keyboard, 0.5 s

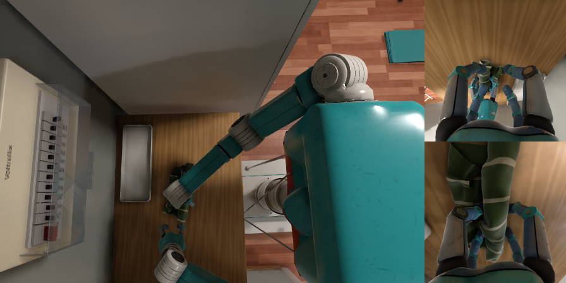R -106 1098 -3, 0 100 0, 66 0 -75, 49, tips 0 -31 124, 33 0 124, 0 32 124, -32 0 124. L -134 1009 -136, -11 95 29, -70 13 -71, 44, tips 0 29 123, 29 0 123, 0 -29 123, -29 0 123. Base. Camera 1111, 0 98 18, 100 0 0

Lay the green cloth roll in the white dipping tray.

R> x15
